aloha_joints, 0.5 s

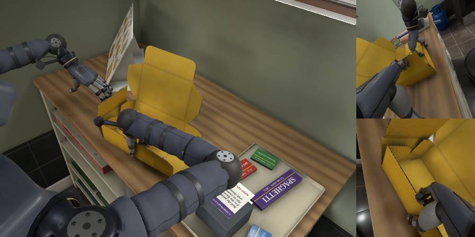R joints 83 30 -92 113 57 -76 67, 484 -30 899, -15 -5 -99, 93 32 -16, 26, tips 17 27 124, 21 65 124, 4 71 123, -12 69 122, -28 71 110. L joints 89 51 -83 83 123 -75 -61, 552 210 1002, 1 -5 -100, 0 100 -5, 96, tips 16 37 106, 22 -129 107, 4 -130 108, -12 -131 104, -31 -125 83. Torso joints 659. Base. Camera -72 -450 1653, 69 31 -66, 44 -90 3
[1.560, 0.887, -1.457, 1.440, 2.149, -1.309, -1.070, 1.00, 0.016, 0.037, 0.106, 0.022, -0.129, 0.107, 0.004, -0.130, 0.108, -0.012, -0.131, 0.104, -0.031, -0.125, 0.083, 1.446, 0.527, -1.598, 1.965, 0.992, -1.318, 1.177, 0.27, 0.017, 0.027, 0.124, 0.021, 0.065, 0.124, 0.004, 0.071, 0.123, -0.012, 0.069, 0.122, -0.028, 0.071, 0.110, 0.659, 0.000, 0.000, 0.000]

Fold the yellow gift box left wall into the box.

[1.556, 0.831, -1.452, 1.450, 2.125, -1.275, -1.011, 1.00, 0.015, 0.037, 0.106, 0.021, -0.130, 0.107, 0.004, -0.130, 0.108, -0.012, -0.130, 0.105, -0.031, -0.125, 0.083, 1.440, 0.519, -1.607, 1.946, 1.004, -1.320, 1.164, 0.35, 0.015, 0.024, 0.124, 0.021, 0.070, 0.125, 0.004, 0.073, 0.125, -0.012, 0.068, 0.122, -0.028, 0.070, 0.110, 0.659, 0.000, 0.000, 0.000]
